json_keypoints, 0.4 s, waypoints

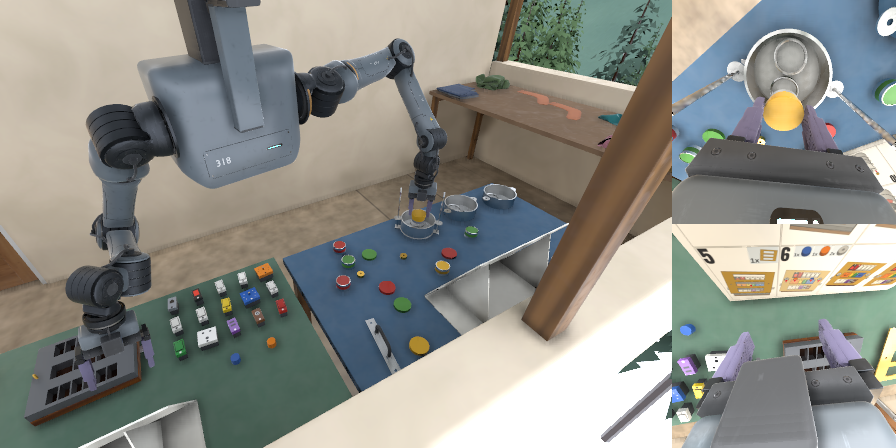R 249 -427 182, 17 -18 -97, -1 -98 18, 94. L 162 579 106, 0 0 -100, 77 64 0, 53. Base. Camera 824 -267 835, -66 46 -60, 59 81 -3
{"right": {"points": [228.3, -406.1, 298.4, 249.6, -371.2, 172.0, 248.1, -483.4, 192.1]}, "left": {"points": [161.9, 578.2, 225.8, 190.3, 601.8, 105.9, 133.8, 555.2, 105.7]}, "base": [0.0, 0.0, 0.000]}

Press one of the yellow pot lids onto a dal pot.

{"right": {"points": [228.3, -406.0, 298.4, 249.6, -371.1, 172.0, 248.1, -483.3, 192.1]}, "left": {"points": [162.8, 579.2, 198.8, 187.3, 599.7, 78.9, 138.6, 559.2, 78.7]}}
